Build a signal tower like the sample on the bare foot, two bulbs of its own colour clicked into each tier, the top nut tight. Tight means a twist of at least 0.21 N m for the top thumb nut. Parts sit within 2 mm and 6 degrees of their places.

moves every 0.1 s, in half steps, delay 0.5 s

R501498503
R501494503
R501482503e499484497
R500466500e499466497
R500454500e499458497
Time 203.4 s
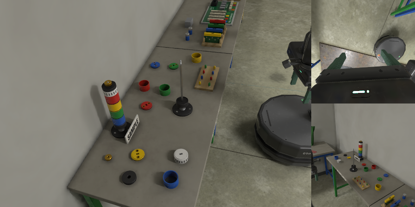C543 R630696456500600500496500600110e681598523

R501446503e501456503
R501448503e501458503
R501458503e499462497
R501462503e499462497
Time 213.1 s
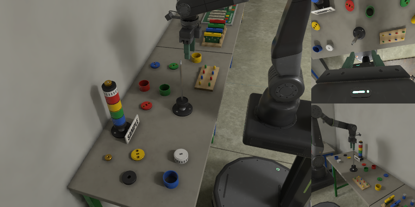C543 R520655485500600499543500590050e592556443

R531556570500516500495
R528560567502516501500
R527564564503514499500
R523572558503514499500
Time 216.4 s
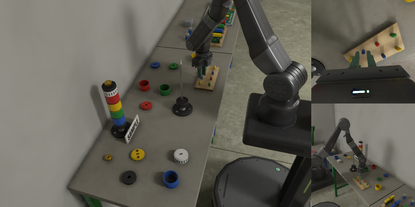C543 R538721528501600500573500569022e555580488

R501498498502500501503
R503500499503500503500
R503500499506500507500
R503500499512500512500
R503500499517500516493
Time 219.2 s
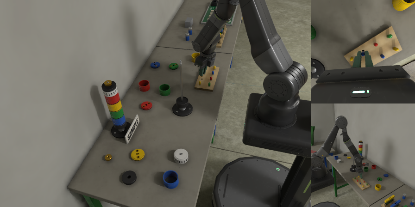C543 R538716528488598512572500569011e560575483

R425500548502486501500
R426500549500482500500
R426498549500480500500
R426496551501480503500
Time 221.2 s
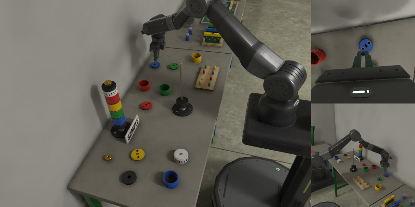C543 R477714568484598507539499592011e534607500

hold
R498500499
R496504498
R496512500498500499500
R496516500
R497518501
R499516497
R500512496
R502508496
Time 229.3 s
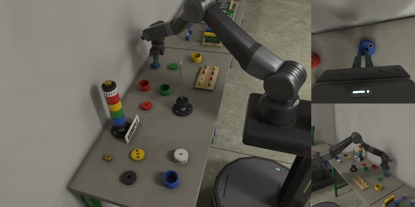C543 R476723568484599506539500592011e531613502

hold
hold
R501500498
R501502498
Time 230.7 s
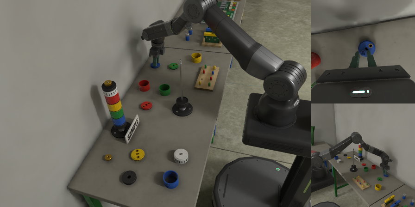C543 R476722568484599506539500592025e531613502

R503472497
R513454490
R527446483
R552456475
R575474467
R586488463500504500500
R588494462500508500500
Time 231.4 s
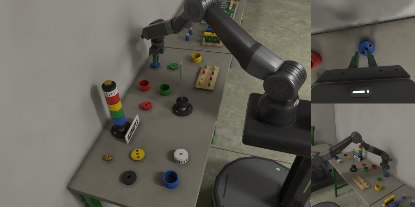C543 R476718568484599506539500592025e533609501

R588498462500510500500
R588498464500512500500
R585498465501512498500
R585496465501512498500
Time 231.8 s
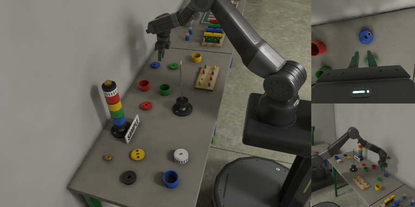C543 R489711562484598506539500592025e542595497

R587496466500514500500
R588498464500514500500
R586498463500512500500
R585498460501510498500
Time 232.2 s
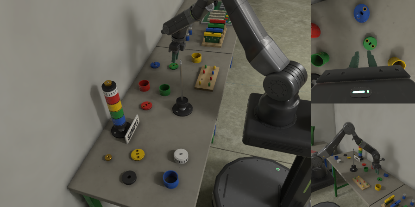C543 R508710554484598508547500588025e551585493

R585498460501508498500
R585502460
R576514465498502499500
R560526472
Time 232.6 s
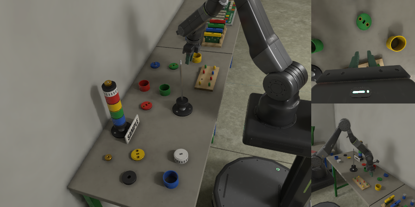C543 R527710547485598510555500583025e561578490

R541526481
R526518490
R513510495
hold
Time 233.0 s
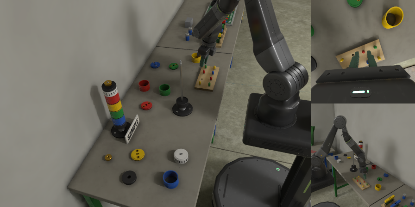C543 R546711539486598511559500581025e568573488

hold
hold
hold
R501498498
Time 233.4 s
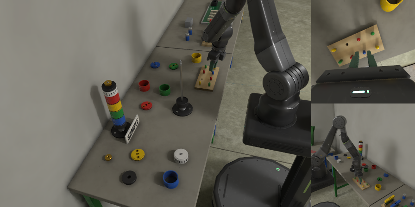C543 R554716536486598510560500580025e569574490

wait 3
R501502498502500501503
R501506498502500501497
R503514499
R503518499500500500495
R501520498
R502520496500500500491
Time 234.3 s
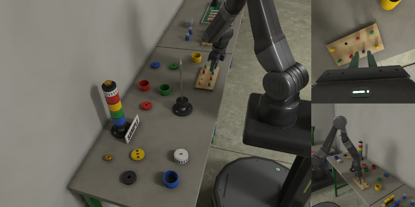C543 R554716536486598510560500580025e569574490

R503514499
R503508499
R501504498
hold
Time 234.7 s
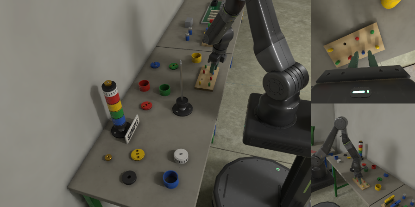C543 R554720536486598511560500580021e567577493

hold
R501498498500500500481
hold
hold
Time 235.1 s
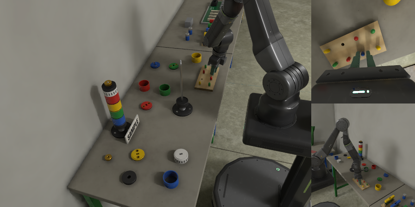C543 R555723536486598511560500580019e566578495

hold
hold
hold
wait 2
R501494498
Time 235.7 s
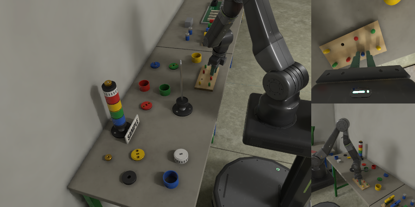C543 R554723536486598510560500580011e566579495

R501490498
R502484496
R501478498
R498468499
R490456502
R468448514
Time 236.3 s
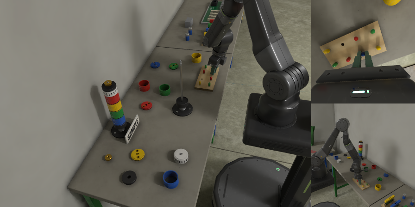C543 R554722536486598510560500580011e567578495

R442448529
R421466537500498500500
R412486542500496500500
R408496545500492500500
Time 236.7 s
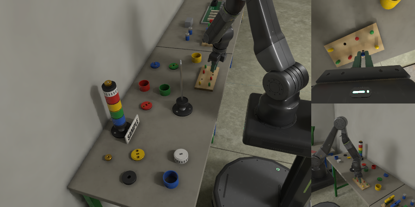C543 R554715536486598511560500580011e570574490

R411496544501490503500
R414496543501488503500
R414496543502486501500
R412496542502486501500
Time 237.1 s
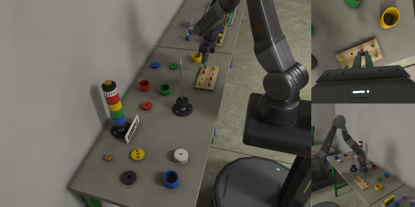C543 R538708544486599510558500581011e565574488

R412498538499486502500
R412498538499488502500
R411498540502488501500
R414498541502490501500
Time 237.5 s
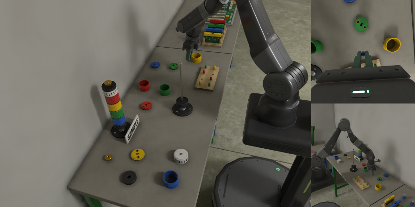C543 R518707555485598509551500586011e556582492

R416500542502492501500
R417510540
R421520536501498503500
R441526526
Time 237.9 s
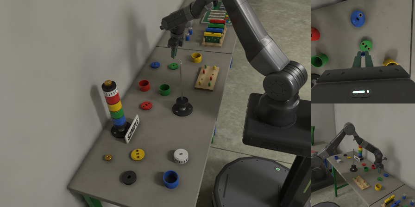C543 R498707564484598507542500591011e546592497

R463526515
R482526505
R496526500500500500500
R503524499
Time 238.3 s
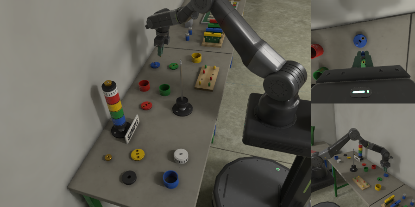C543 R479710573484598507538500592011e536607503

R503518499
R501512498
R501508498
hold
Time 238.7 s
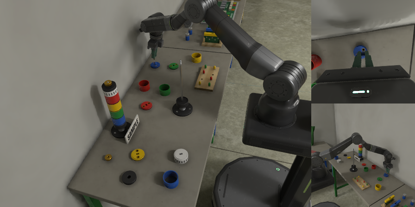C543 R474716576483598507538500592011e532615505

hold
hold
R501498498
hold
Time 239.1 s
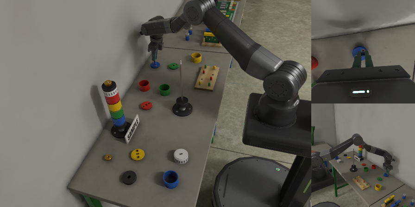C543 R474720576483598507538500592011e531617506

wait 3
R499498497
R498500499
R498500499
R498500499
R499500497
R501502498
R501502498
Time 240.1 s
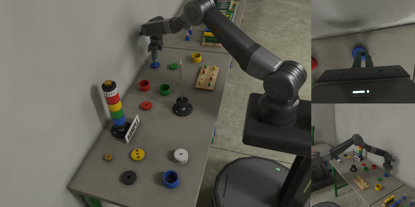C543 R473720576483598507538500592011e531618506

R501504498
hold
hold
hold
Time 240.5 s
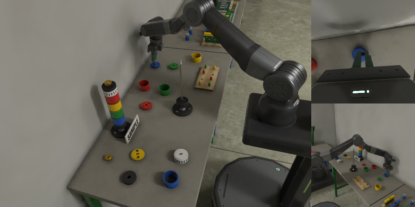C543 R473721576483598507538500592011e531618506

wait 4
R502502496
R502500496
R503498497
hold
R503496497
hold
hold
hold
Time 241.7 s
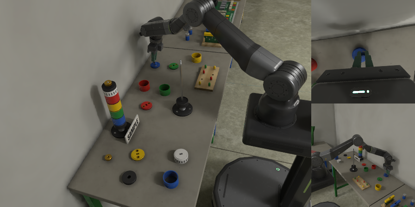C543 R473721576483598507538500592011e531618506

hold
hold
hold
hold
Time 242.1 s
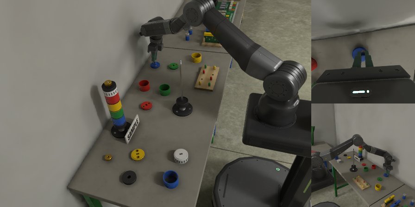C543 R473720576483598507538500592011e531618506

hold
R502500496
hold
R501502498
R501502498
R502502496
R502502496
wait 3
